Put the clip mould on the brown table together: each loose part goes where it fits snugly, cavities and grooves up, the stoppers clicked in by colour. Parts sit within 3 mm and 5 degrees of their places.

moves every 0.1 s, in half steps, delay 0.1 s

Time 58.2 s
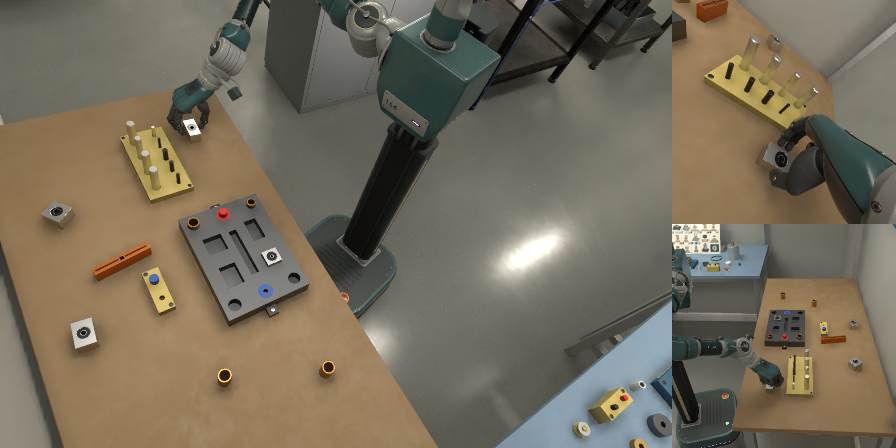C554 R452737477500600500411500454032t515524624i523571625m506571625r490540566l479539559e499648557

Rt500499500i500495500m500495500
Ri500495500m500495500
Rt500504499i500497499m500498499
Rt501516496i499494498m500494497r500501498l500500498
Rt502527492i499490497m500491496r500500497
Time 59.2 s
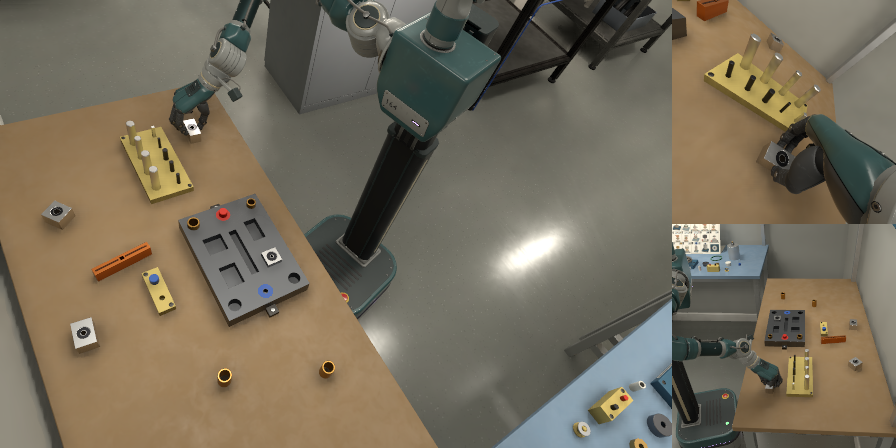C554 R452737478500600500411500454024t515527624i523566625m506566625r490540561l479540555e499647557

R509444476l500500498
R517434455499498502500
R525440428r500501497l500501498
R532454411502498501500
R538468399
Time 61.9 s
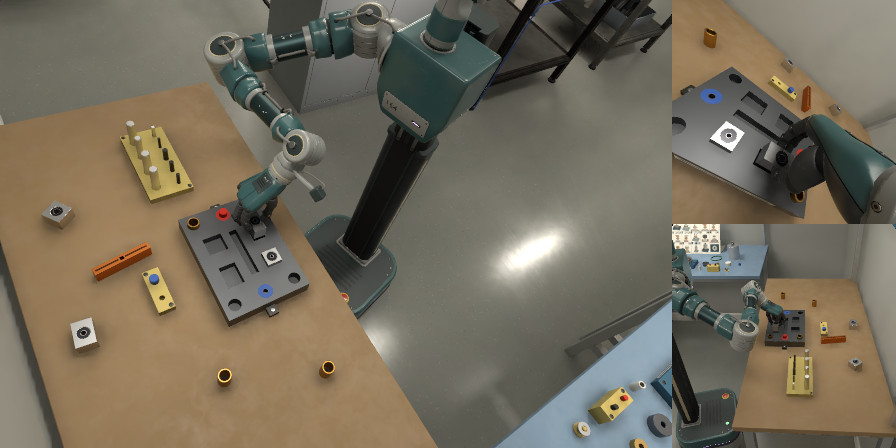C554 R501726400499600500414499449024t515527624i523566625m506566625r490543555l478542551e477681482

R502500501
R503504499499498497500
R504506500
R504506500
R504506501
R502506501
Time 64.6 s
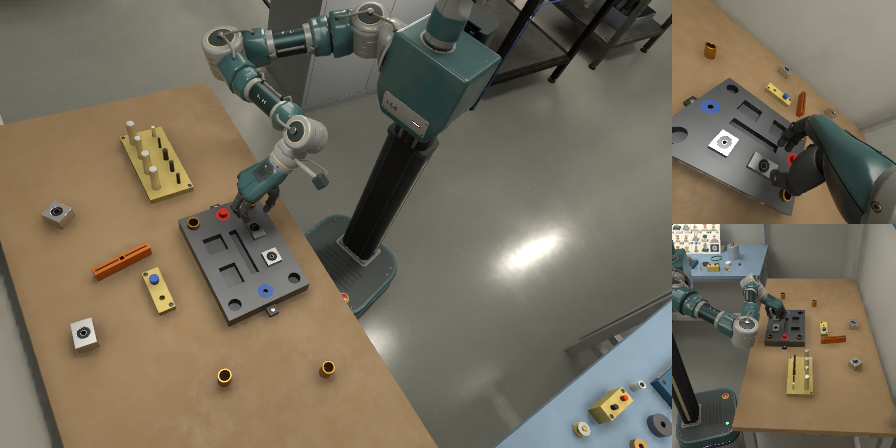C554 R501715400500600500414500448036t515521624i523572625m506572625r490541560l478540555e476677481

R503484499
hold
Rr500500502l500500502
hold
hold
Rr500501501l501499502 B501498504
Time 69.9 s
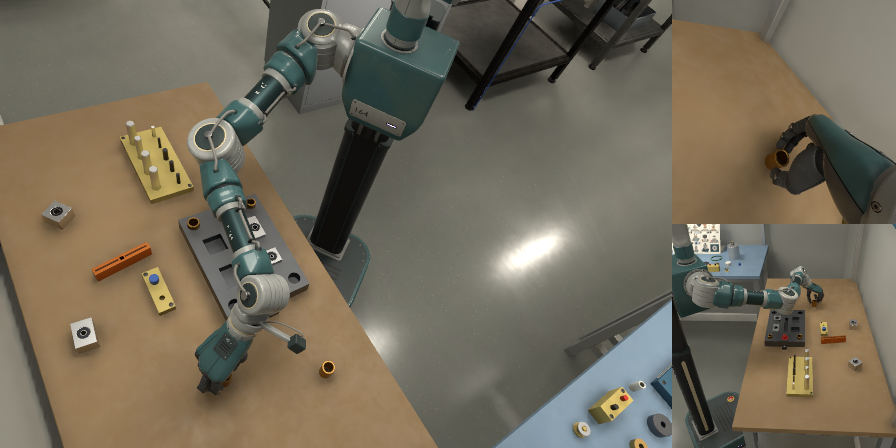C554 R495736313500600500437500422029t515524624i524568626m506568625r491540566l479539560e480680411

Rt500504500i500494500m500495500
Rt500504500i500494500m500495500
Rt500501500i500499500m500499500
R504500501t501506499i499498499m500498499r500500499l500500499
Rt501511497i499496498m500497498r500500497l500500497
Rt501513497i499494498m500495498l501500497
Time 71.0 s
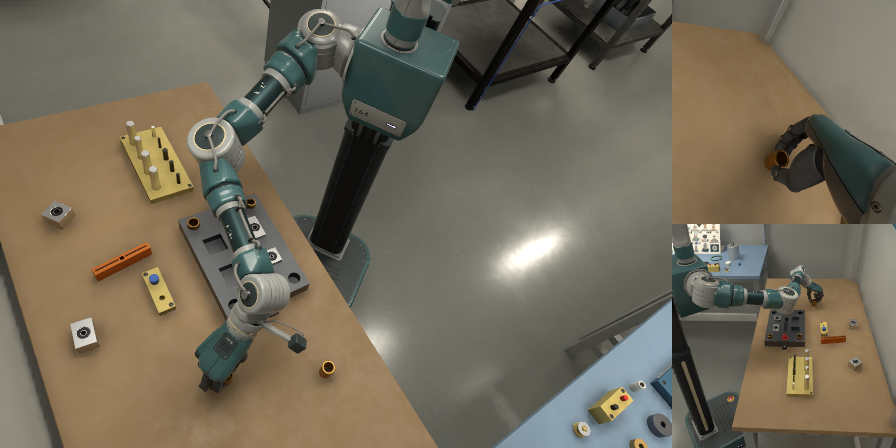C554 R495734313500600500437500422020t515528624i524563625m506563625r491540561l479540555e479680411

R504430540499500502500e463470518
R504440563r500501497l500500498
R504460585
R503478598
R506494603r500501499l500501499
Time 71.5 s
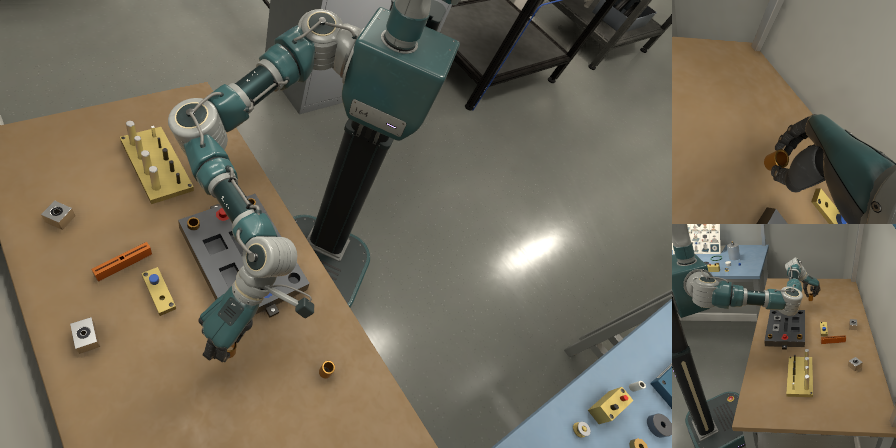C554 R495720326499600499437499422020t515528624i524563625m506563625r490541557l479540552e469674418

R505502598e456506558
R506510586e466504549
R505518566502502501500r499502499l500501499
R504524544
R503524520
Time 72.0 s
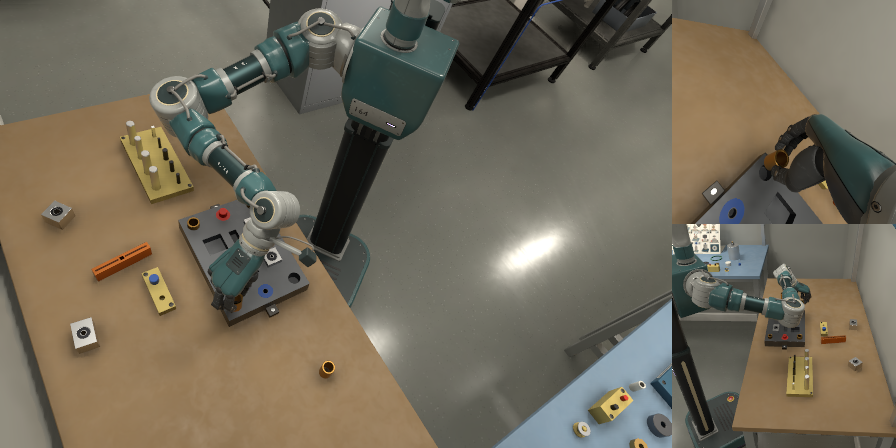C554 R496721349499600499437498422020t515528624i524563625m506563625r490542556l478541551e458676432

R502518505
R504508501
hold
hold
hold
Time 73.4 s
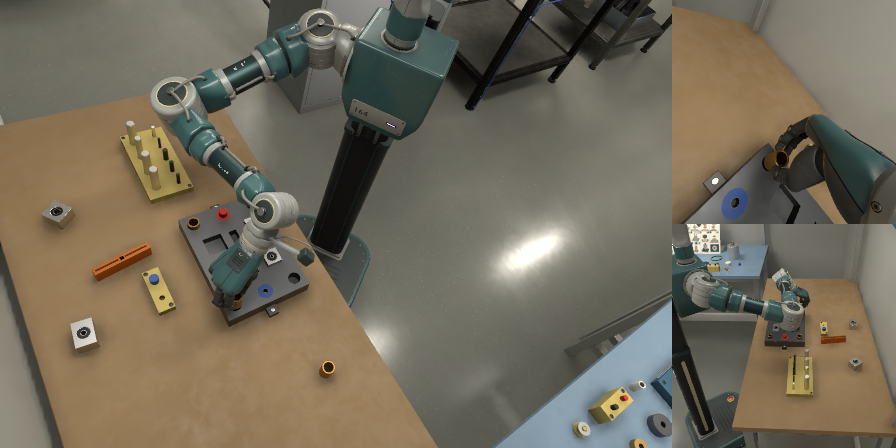C554 R496725351499600499437499423020t515528624i524563625m506563625r490543556l478542551e457679434

R502510501
R504510501t502514496
R504510501
R504510501
R502510501
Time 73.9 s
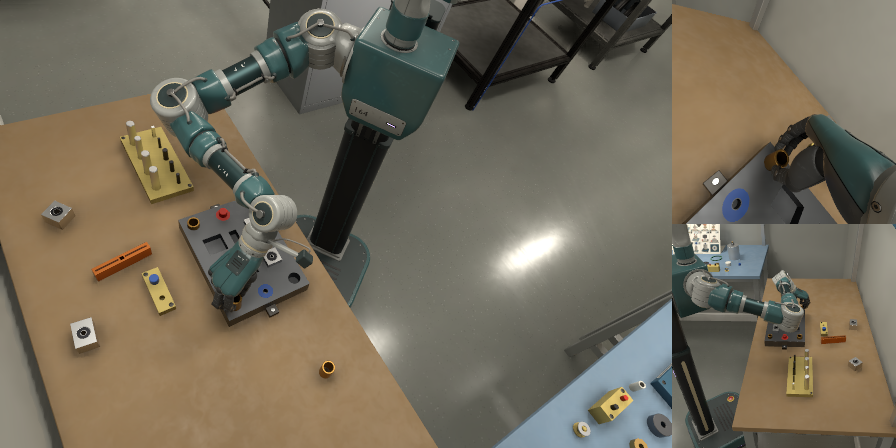C554 R495728351500600499437499423020t515528624i524563625m506563625r490543556l478542551e458680435

R502508501
R502508501
R504510501
R504510501
R502510501
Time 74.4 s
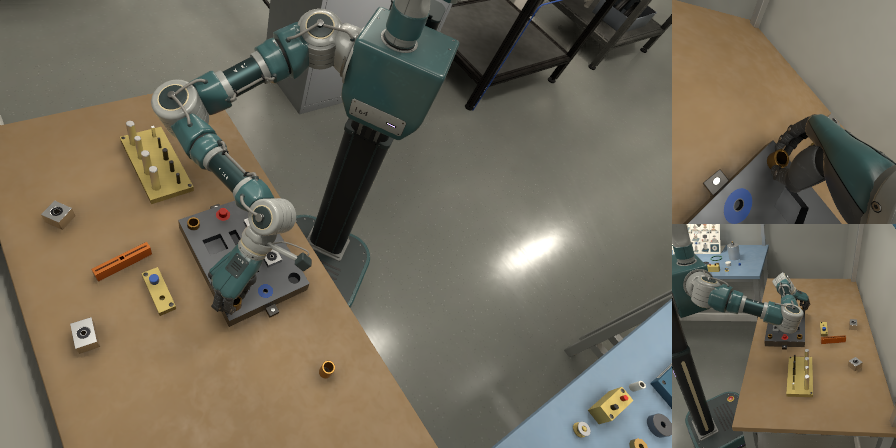C554 R495731351500600498437499423020t515528624i524563626m506563625r490543556l478542551e458682435

R502508501
R504506501
hold
R502500501
hold
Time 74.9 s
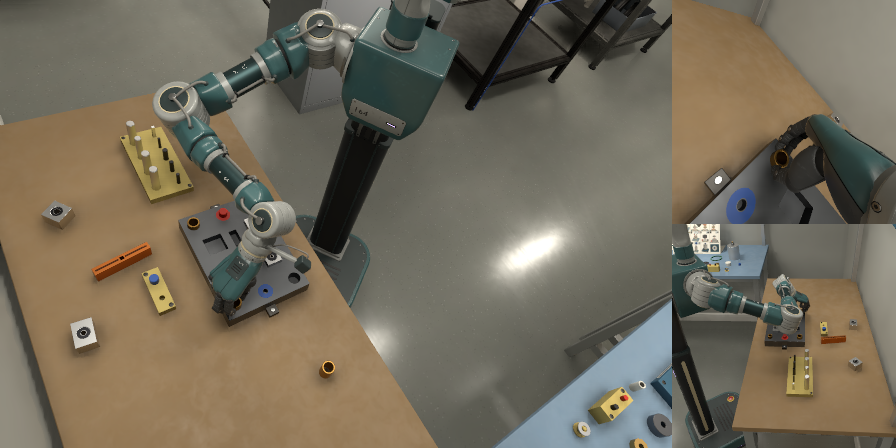C554 R495733351500600499437499423020t515528624i524563626m506563625r490543556l478542551e458682435

hold
R502498501t501507499i499497499m500497499
R502494501t499500500i500499500m500499500
R502490501t500499500i500501500m500501500
R501486503t500499500i500502500m500502500
R501478503t500499500i500503500m500503500e494484500
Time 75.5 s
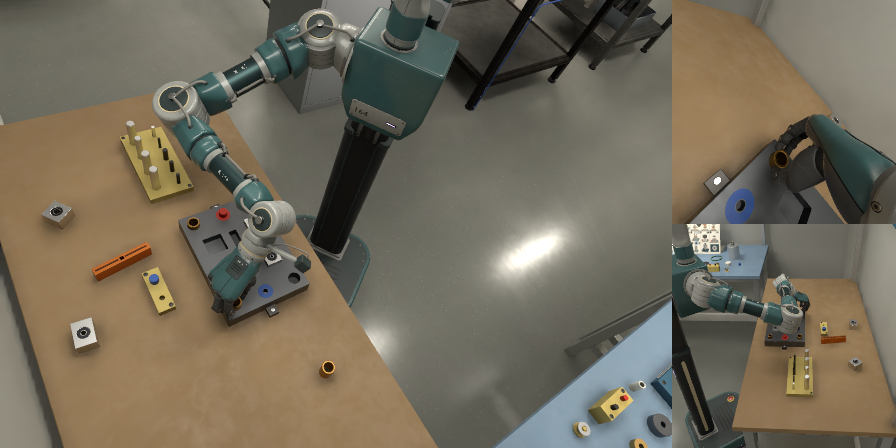C554 R495731351500600498437499423024t515526625i524564626m506565626r490543556l478542551e458682435

R496468505t500501500i500499500m500499500
R478468513500496500500t500496500i500506500m500505500r500499502l500499501
R457474524500494500500t500490500i500511500m500510500r501497503l501498505
R431480536500494500500t500485500i499516500m500516500r500498506l500499504
R415484543500492500500t500490500r500499504l501498504
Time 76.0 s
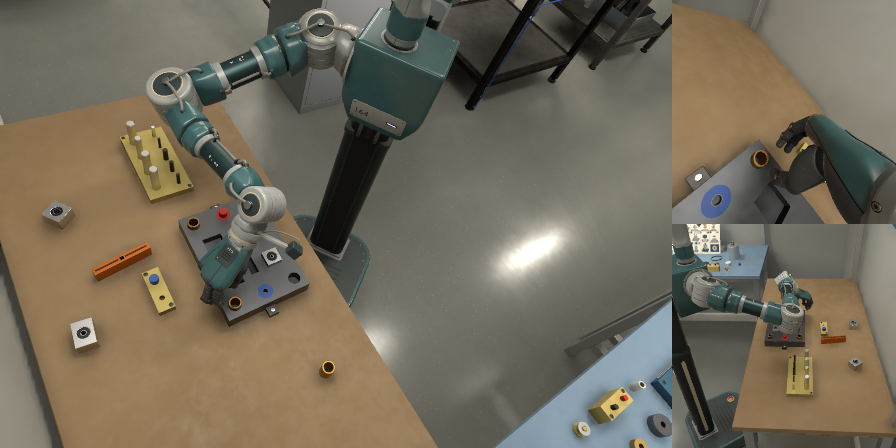C554 R488725354500600498439498421037t515520625i524572626m507572626r490541558l478540553e454678440

R407490548502492501500r500500503l501499504e460470588
R407492548500492500500r500500502l501499504e467468588
R406494545500492500500r500500502l500501503e473470588
R406496545500492500500r500500502l500500502
R405498547500492500500r500500502
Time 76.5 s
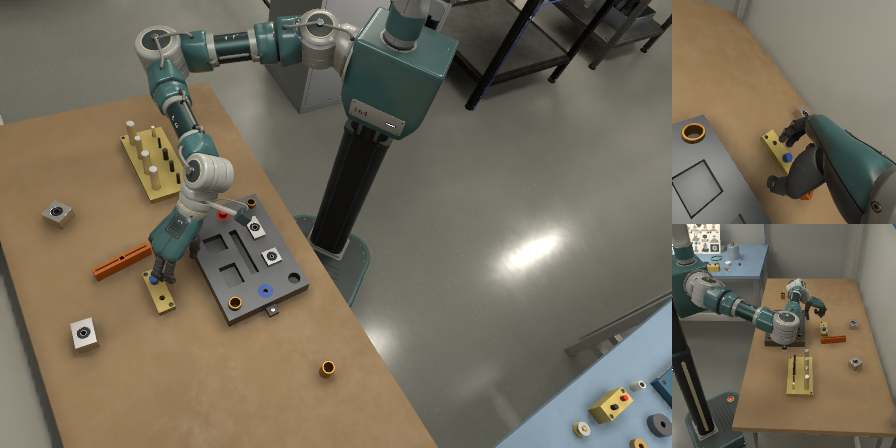C554 R460723367500600499446499416054t515512625i523581626m507581626r490540563l478539559e444669466

R405500547500492500500r500500502
R405500547500492500500r500500502
R405498547500492500500
R405498547500492500500
R405498547500492500500
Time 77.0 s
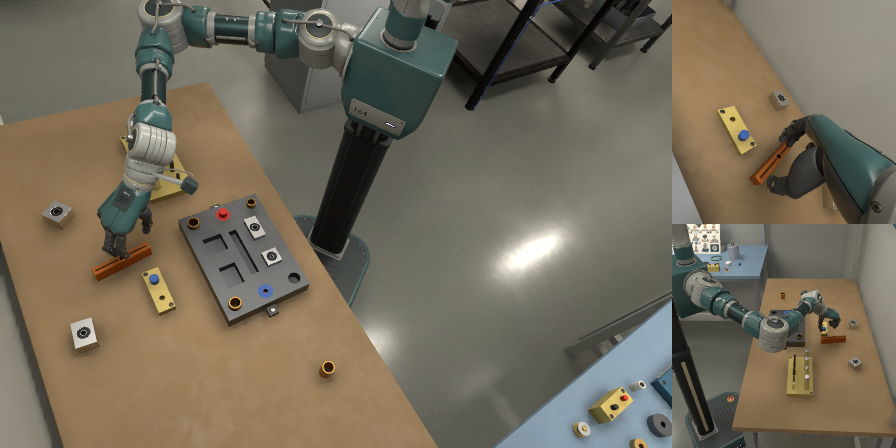C554 R437723378500600499452499413054t515512625i523581626m507581626r490540566l479539559e442664481

R406500545500492500500
R406500545499492502500
R405502547499492502500
R405504547500492500500
R408508544500492500500
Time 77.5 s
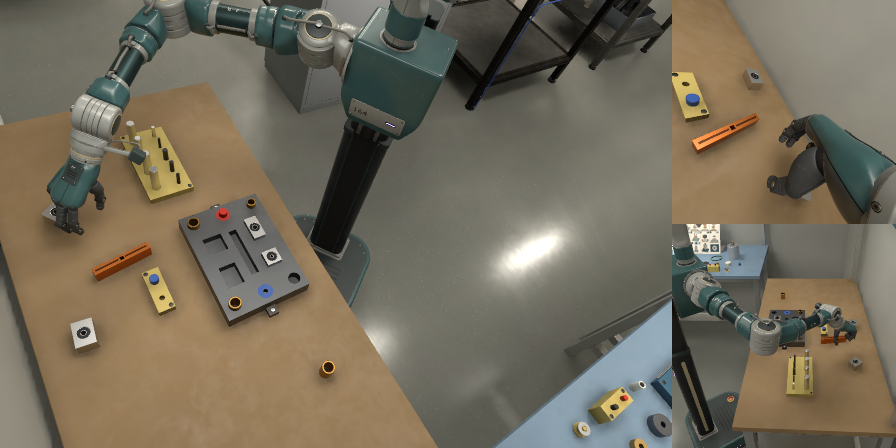C554 R411724390500600499458500409054t515512625i523581626m507581626r490540566l479539559e443661491

R416512541499492502500e500500496
R433518535501492503500e498502489
R452524525
R476526512
R493522506
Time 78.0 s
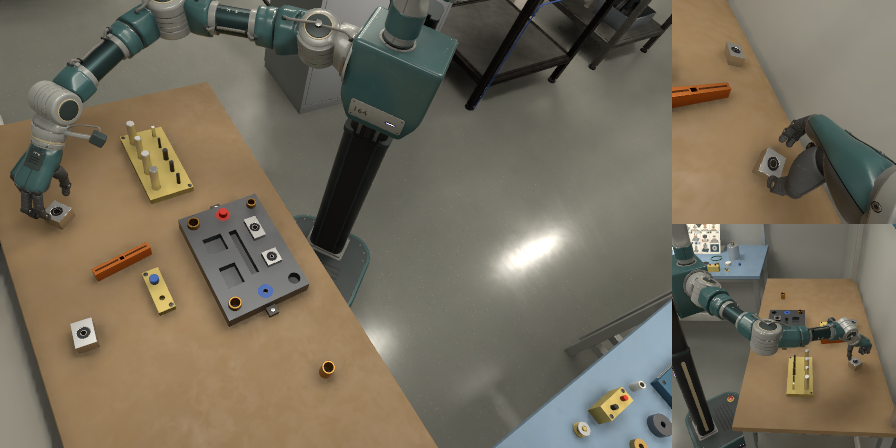C554 R393729399500600500463500407054t515512625i523581626m507581626r490540566l479539559e443661490

R503512503
hold
hold
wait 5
R506496500
hold
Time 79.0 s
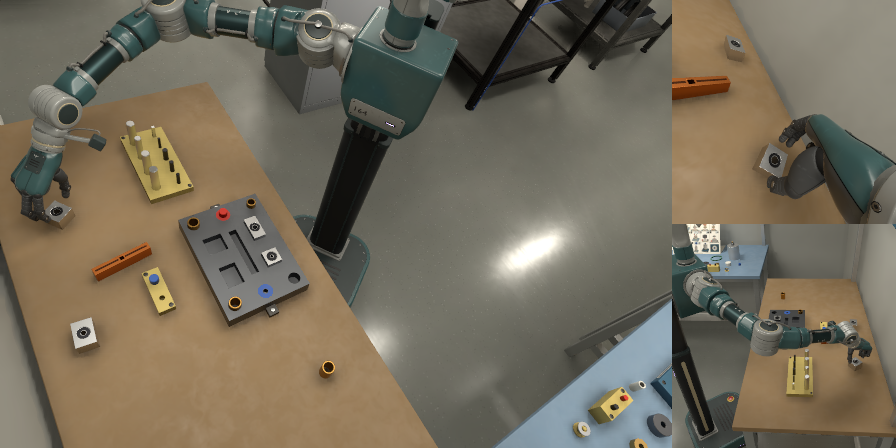C554 R392731399500600500464500407054t515512625i523581626m507581626r490540566l479539559e443662489

hold
hold
R502508501500498500500
R503516499
R503524499
R503524499t500503500i500497500m500497500
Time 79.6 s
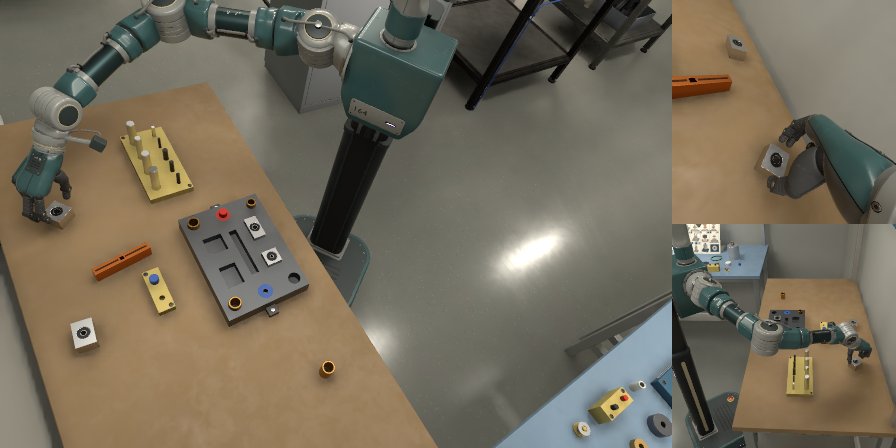C554 R392733399500600500464500407054t515512625i523581626m507581626r490540566l479539559e443663489

R504518501t500505500i500495500m500494500
R504508501
R504502501t500505500i500494500m500494500
Rt500504500i500494500m500494500
Rt500504500i500494500m500499500
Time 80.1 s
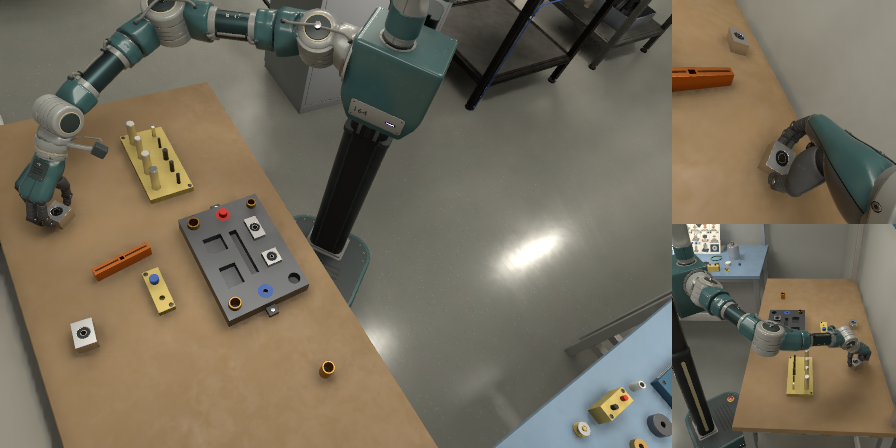C554 R392737399500600500464500407044t515517625i523576626m506576626r490540566l479539559e443664488

Rt500504499i500497499m500497499
Rt501516497i499492498m500492497r500500498l500501498
Rt502526493i499487496m499487495r500500497l501500497
Rt503529492i499485497m499485495l501501497
Ri499484497r500500497l501501497
R504494501r500500497
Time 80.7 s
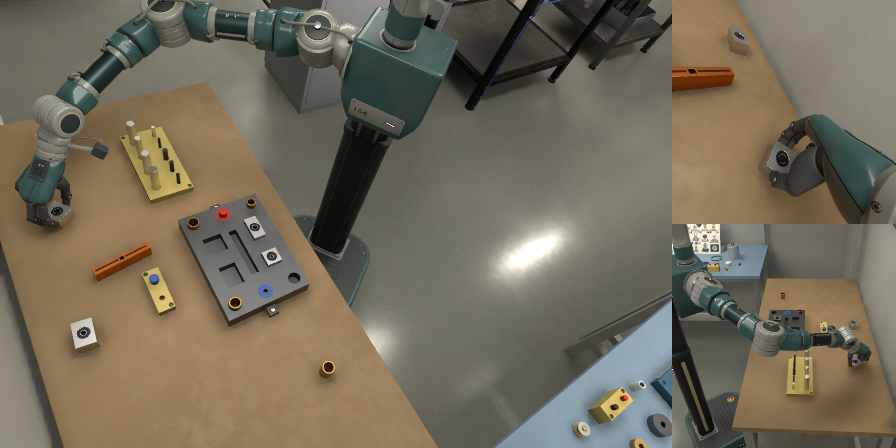C554 R392737399500600500464500407038t515520624i524573625m506573625r490540563l479539557e443664488

R504480501500502500500l500500498
R508464501500504500500i498485496r500500497l500500498
R524444498497508501500
R547432494497514501500r500501497l500501498
R572436491500518500500
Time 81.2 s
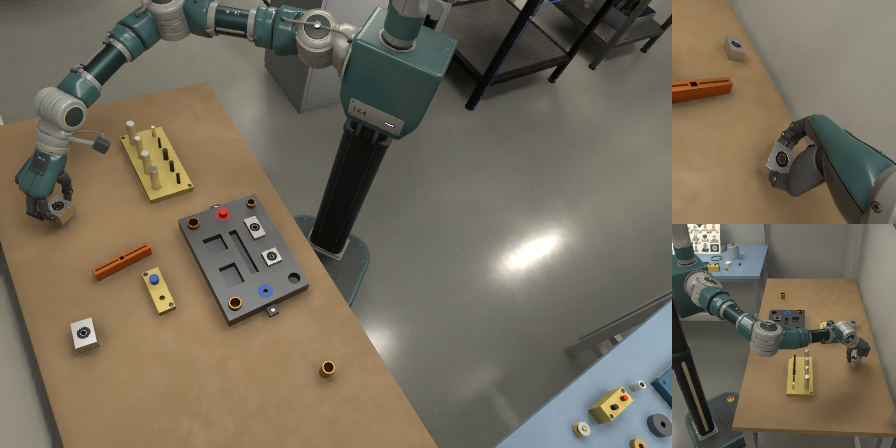C554 R395730399500600500460500408038t515520624i524573625m506573625r490540559l479540553e443662490

R592450488500520500500
R604466486500522500500t502529492r500501498l500501498
R608476486501522498500
R608484486501522498500
R610490486500522500500r499502499
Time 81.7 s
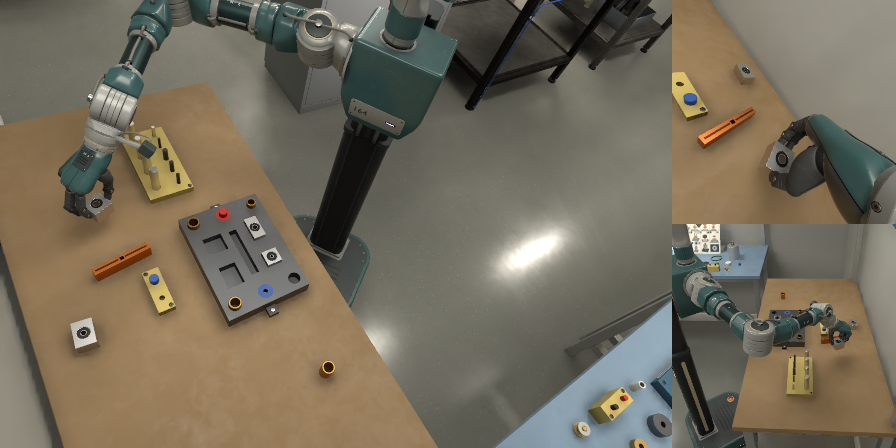C554 R422720395499600500442499418038t515519624i524573625m506573625r490542556l478542551e444657497

R610494486500522500500
R610496486501522498500
R610498486501522498500e493516452
R610498486500522500500
R610498486500522500500
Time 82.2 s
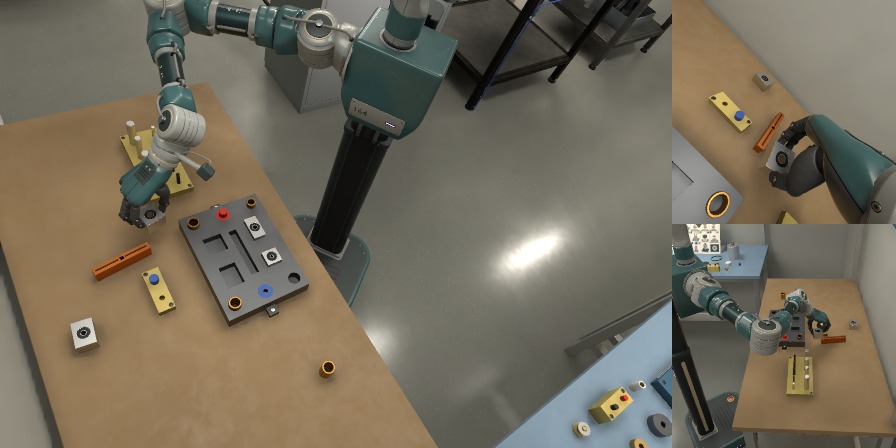C554 R448720392499600499428499430038t515519624i524572625m506573625r490543556l478542551e443661491

R610500486501522498500
R606504487501520498500
R597506488502518501500
R580510492502516501500
R562512494500512500500
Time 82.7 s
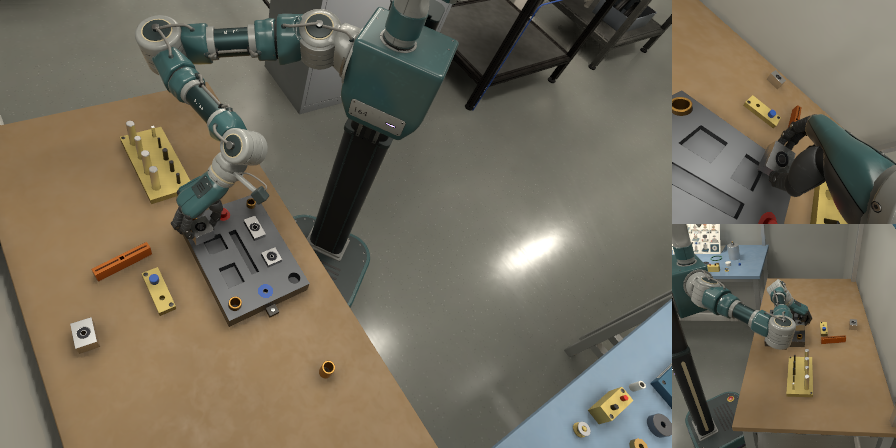C554 R476722388499600499416499446038t515519624i524572625m506573625r490543556l478542551e444672466

R536516496500506500500e508512469
R515518499
R504512501
hold
hold
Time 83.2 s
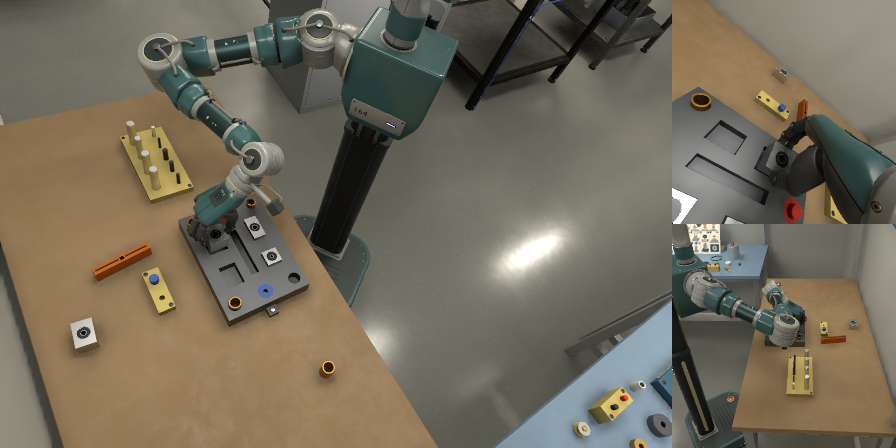C554 R480726387499600499414499448038t515519624i524572625m506573625r490543556l478542551e446674461

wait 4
R502496501
R501498498501502498500
R501502496
R503506499
R502508501
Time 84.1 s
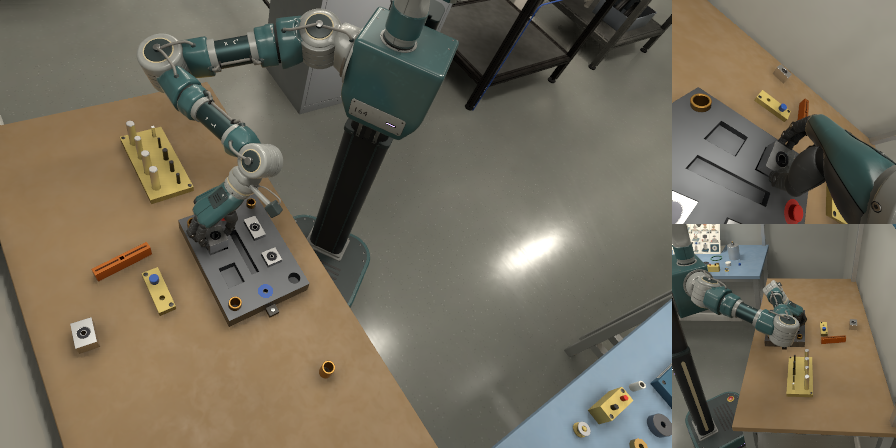C554 R480726387500600500414500449038t515519624i524572625m506573625r490543556l478542551e446675461

R502508501
R502508501
R504508501
R504508501
R504508501
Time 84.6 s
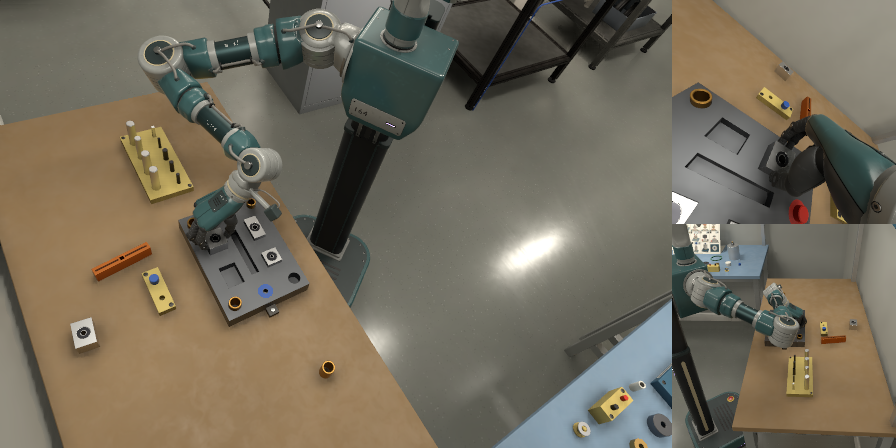C554 R480730387500600500414500449038t515519624i523572625m506573625r490543556l478542551e446676461

R502508501
R502508501
R504506501
R504502501
R502500501
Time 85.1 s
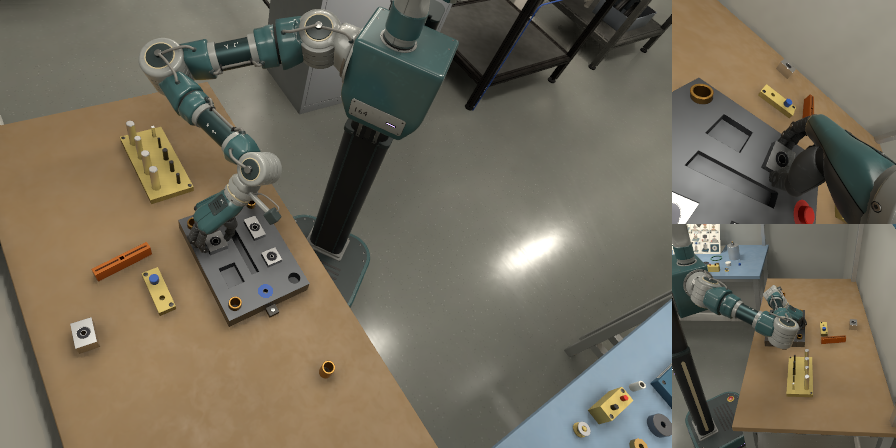C554 R480733387500600500414500449038t515520624i523572625m506573625r490543556l478542551e447677461

hold
hold
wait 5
Rt502515497i499492499m500493499
R502494501t500499500i500499500m500499500
R501490503i500501500m500501500
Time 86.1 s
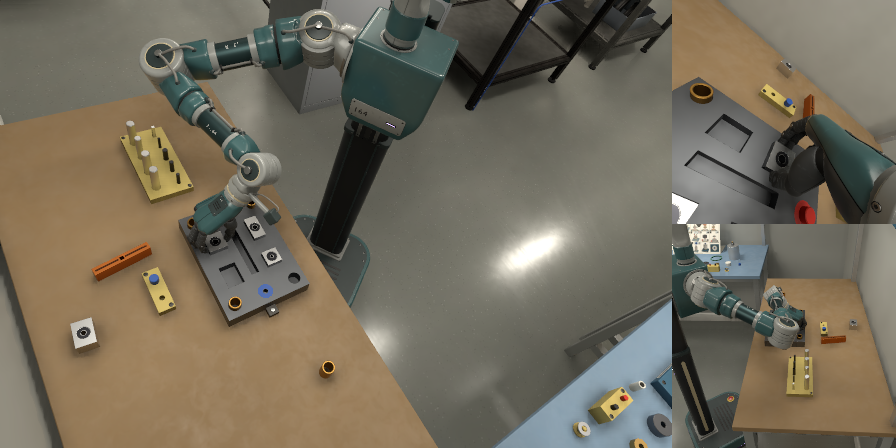C554 R480733387500600500414500449039t515519625i523573626m506573625r490543556l478542551e447677461

R502486501t500499500i500501500m500501500
R502474501t500499500i500502500m500502500
R497464497500498500500t500502500i500496500m500497500r500497510l501497509
R477462481500494500500t501510499i500495499m500495499
R456468464500492500500t502526494i499488497m500488496r500498506l501499505
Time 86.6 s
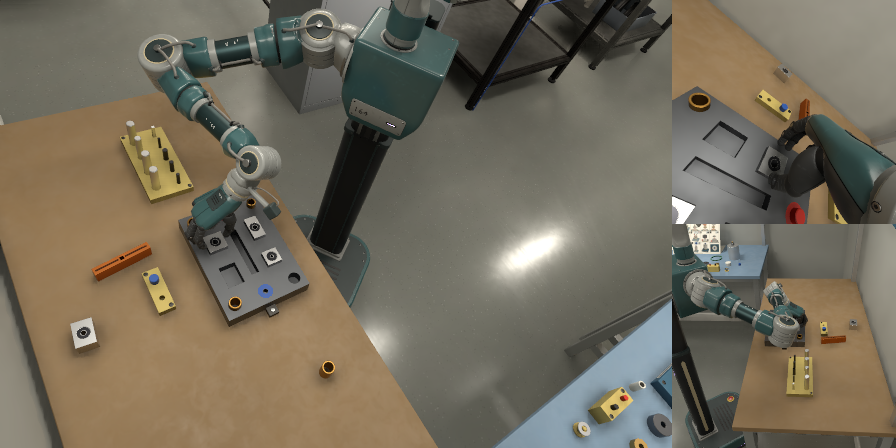C554 R479727386500600499415500448040t515517625i524573626m506573626r490541560l479540555e446675462

R433476445500488500500t500504500i500499500m500498500r500500503l500500503
R422488436500486500500t500508498i500496499m500495499r501500500l500501500e495478502
R417498432499486502500t499489502i501505501m500505502r500500502l500500502e498484495
R421506433499486502500t500493501m500503501e500492489
R437520446499488502500i500504501
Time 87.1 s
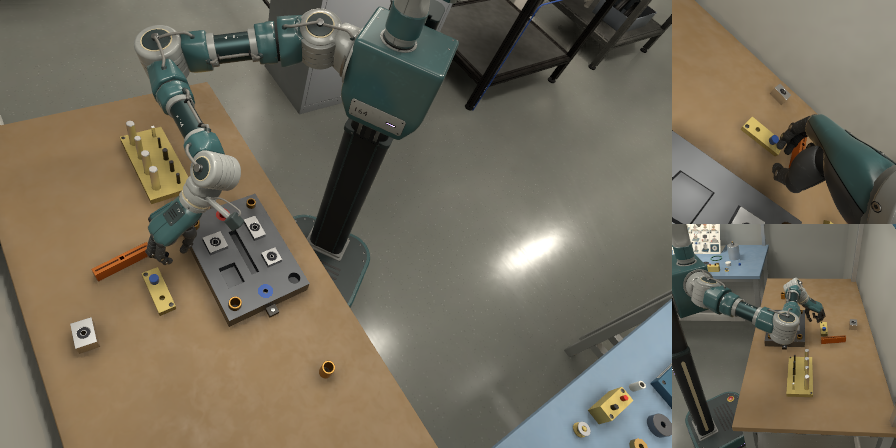C554 R460723370500600500421500439024t515529623i524568624m506568624r490540565l479539559e445670462

R454530463497490501500t500497501
R477534481
R494528493
R504516501
hold
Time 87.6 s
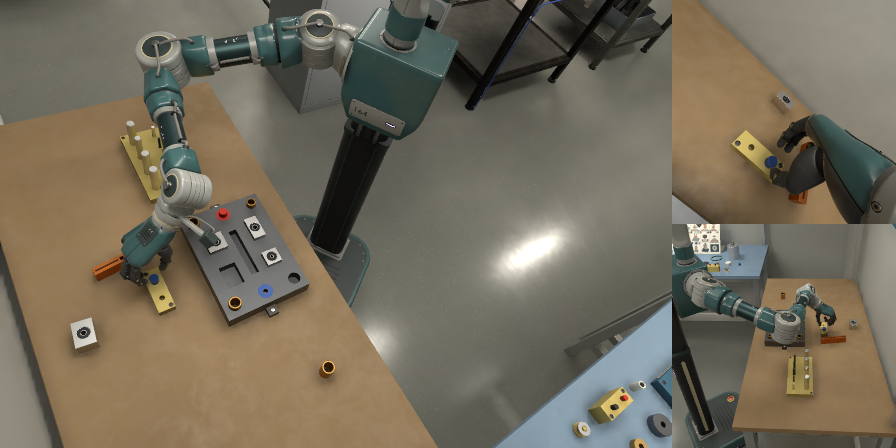C554 R451730363500600500425500434032t515523624i523571625m506570625r490540566l479539560e446672459

R504500501500500500500
hold
hold
hold
R502506501
R502516501
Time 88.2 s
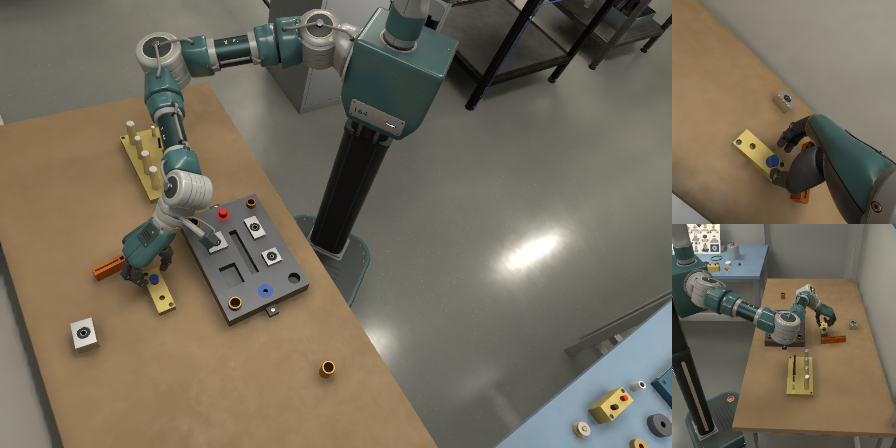C554 R451731363500600500425500434032t515523624i523571625m506570625r490540566l479539560e446672459

R502526501
R502528501t500504500i500498500m500497500
R502520501t500506500i500496500m500495500
R504510501i500496500m500495500
Rt500505500i500496500m500495500
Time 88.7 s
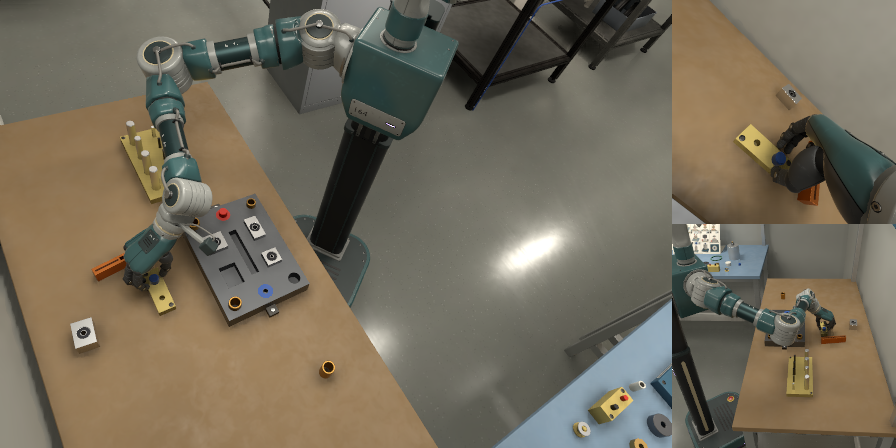C554 R451737363500600500425500434025t515527624i523568625m506567625r490540566l479539560e446675459

Rt500504500i500496500m500495500
Rt500504500i500496500m500495500
Rt500504500i500496500m500495500
Rt499500500i500496500m500499500
Ri500495500
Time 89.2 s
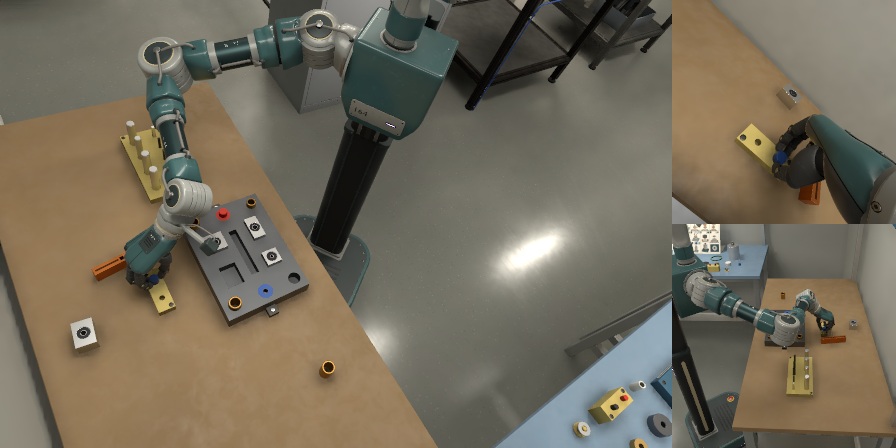C554 R451737363500600500425500434015t515532625i524562625m506561626r490540566l479539560e446675459

Ri500497500
Rt501510497i500498499m500495498r500500499l500500499
R502498501t502516495i499497498m500493497r500500497l501500497
R502492501t502513497i499498499m500494498
R502482501t502512496i499495498m500493497r500500497
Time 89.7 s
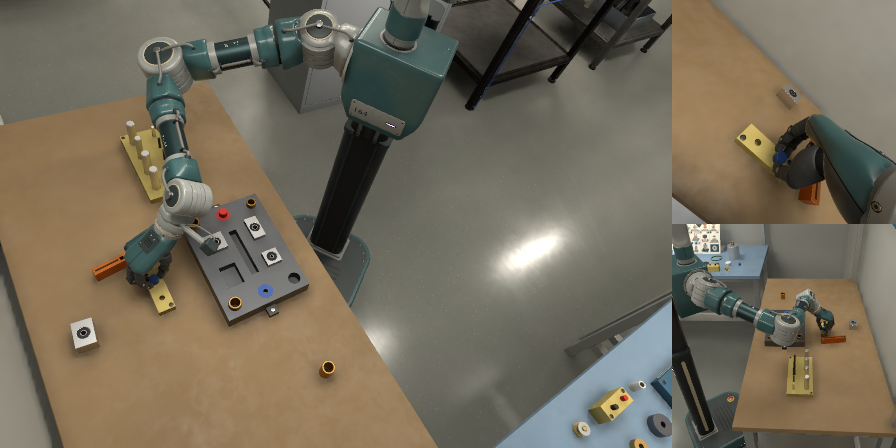C554 R451737363500600500425500434012t515533624i524561625m506561625r490540564l479539558e446675459

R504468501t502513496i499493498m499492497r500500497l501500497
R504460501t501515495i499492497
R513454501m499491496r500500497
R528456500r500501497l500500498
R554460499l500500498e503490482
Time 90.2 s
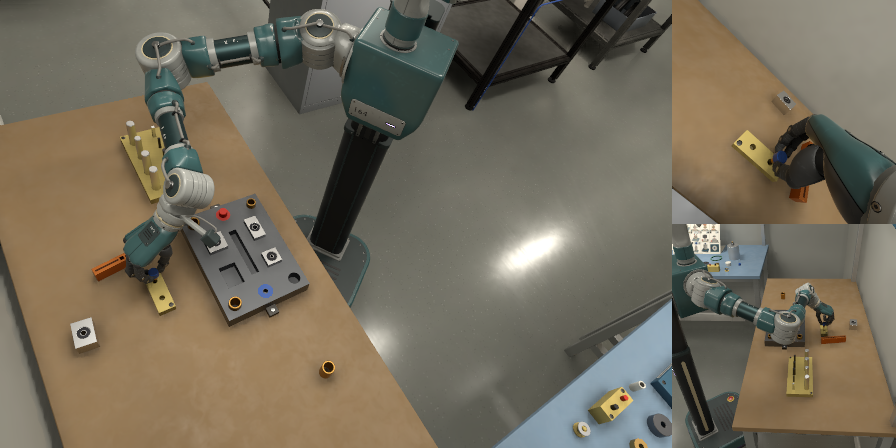C554 R452728363500600500425500434012t515534624i524561625m506560625r490540560l479539555e446673459

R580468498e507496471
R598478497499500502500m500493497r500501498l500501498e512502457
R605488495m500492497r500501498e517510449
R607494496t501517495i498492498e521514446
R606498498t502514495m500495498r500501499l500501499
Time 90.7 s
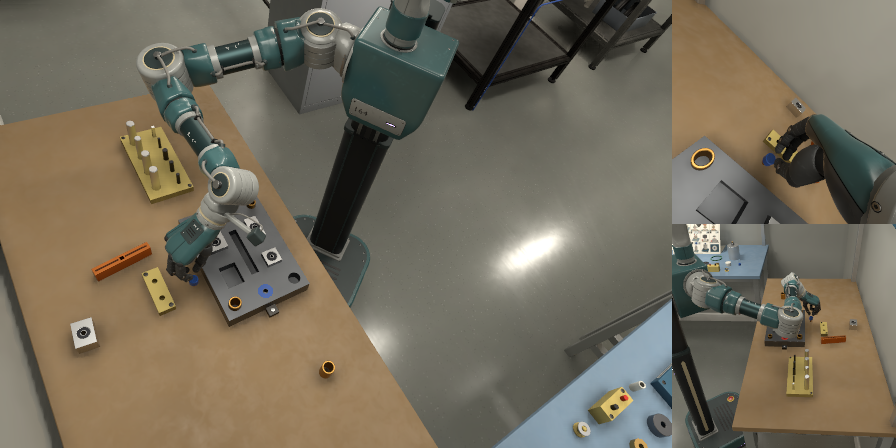C554 R475722362499600499424499435000t516543621i523556623m506554623r490542557l479540552e448672451

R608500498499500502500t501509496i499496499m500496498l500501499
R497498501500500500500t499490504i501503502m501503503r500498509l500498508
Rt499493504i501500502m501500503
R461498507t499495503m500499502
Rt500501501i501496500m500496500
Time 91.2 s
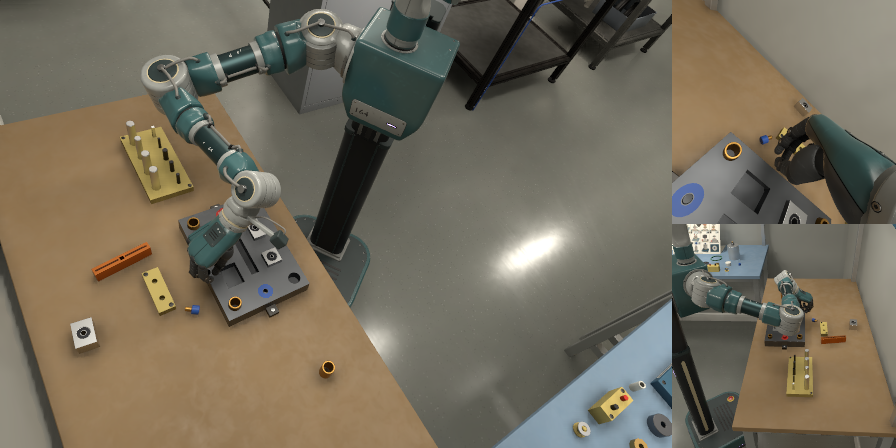C554 R482722362500600499424499435001t515540624i523557626m507554625r490540565l478539559e451675445

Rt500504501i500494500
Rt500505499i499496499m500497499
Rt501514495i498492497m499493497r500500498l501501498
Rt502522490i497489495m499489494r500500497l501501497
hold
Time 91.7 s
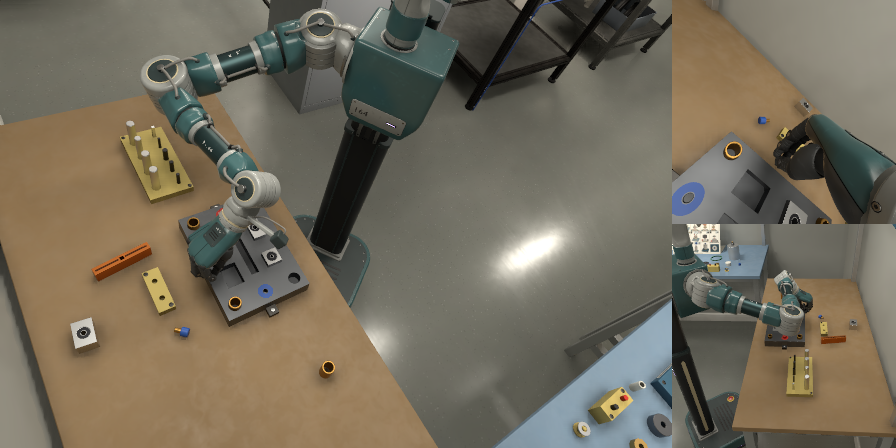C554 R482722362499600499424499435000t515544624i523551625m506550625r490540564l479539558e451675445

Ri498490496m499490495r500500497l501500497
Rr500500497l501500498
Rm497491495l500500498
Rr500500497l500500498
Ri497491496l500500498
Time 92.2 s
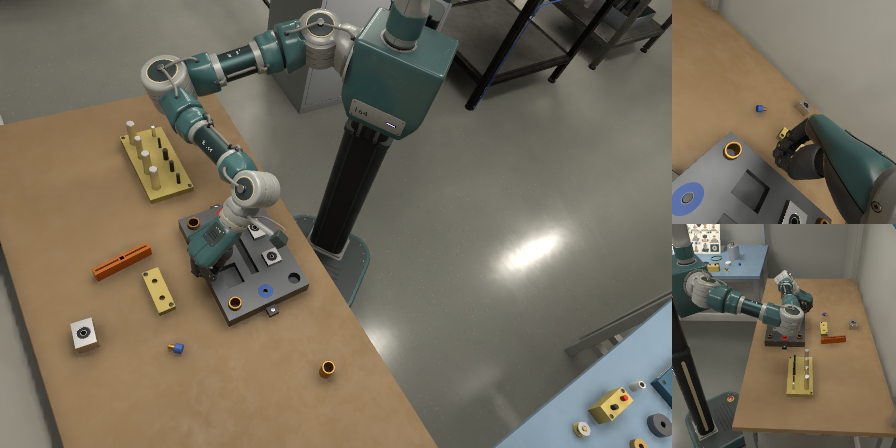C554 R482722362499600499424499435000t515545623i524551625m505549624r490540560l479540554e451675445

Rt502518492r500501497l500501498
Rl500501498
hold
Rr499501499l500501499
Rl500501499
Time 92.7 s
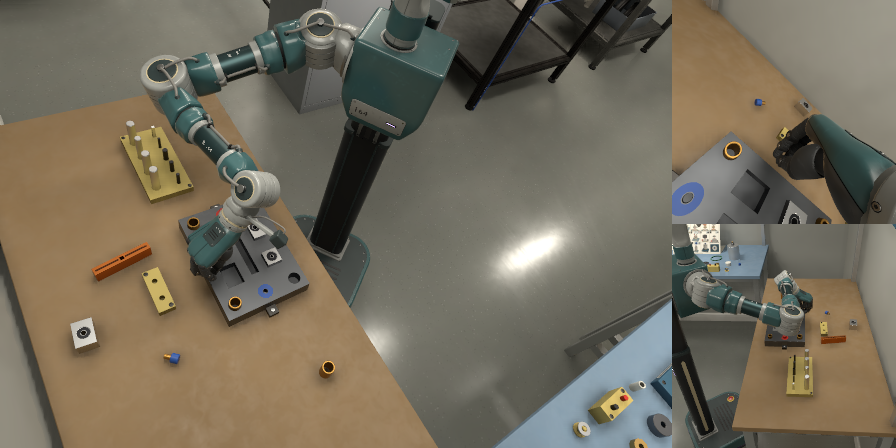C554 R482722362499600499424499435000t515545623i523551625m504549624r490541557l479541552e451675445

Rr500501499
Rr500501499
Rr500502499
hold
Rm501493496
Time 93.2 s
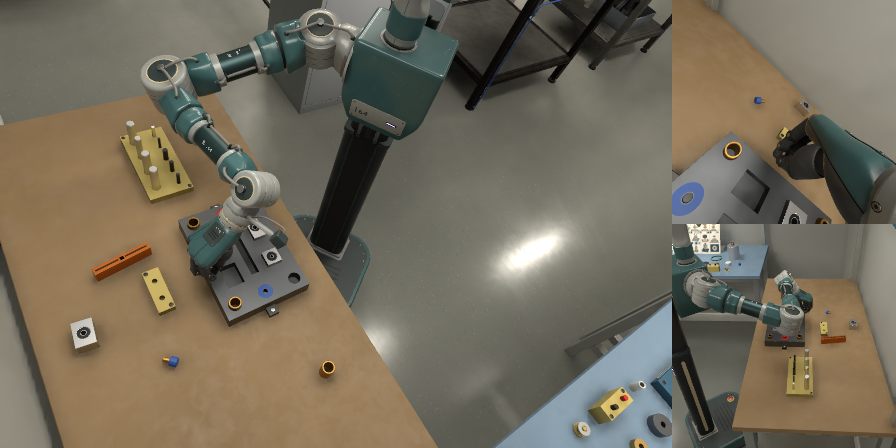C554 R482722362499600499424499435000t515545623i523551625m504549624r490543556l478542551e451675445

Rt501511496i499500500m501494495
Rt500489503i501518504m500486481r500499501
Rt498464504i498538503m499487465r500499502l500499501
Rt498453502i496544500m500494456r500499505l501499503
Ri492538495m500505468r500498506l500499505
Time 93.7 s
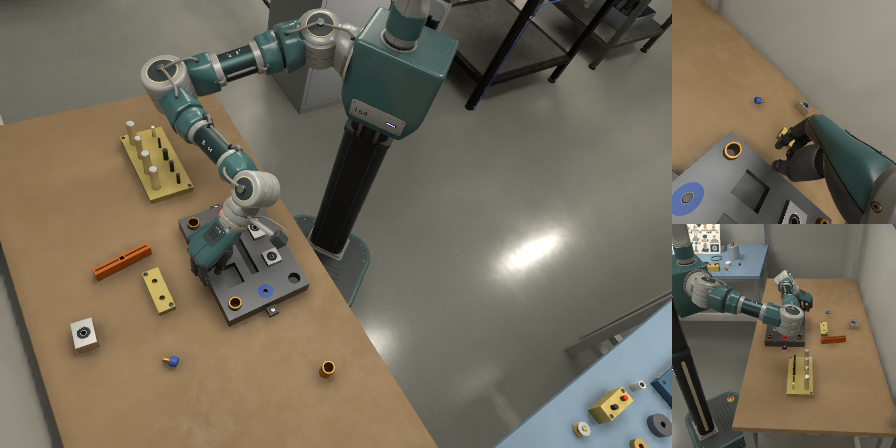C554 R482722362499600499424499435015t515526627i523577629m505536599r490542557l478541552e451675445

Rt501471495i493521495m501506486r500499504l500499504
Rt501484496
Rm501502498r500500502l500500502
hold
R502496501t500507501i500498501r500499504l501499503
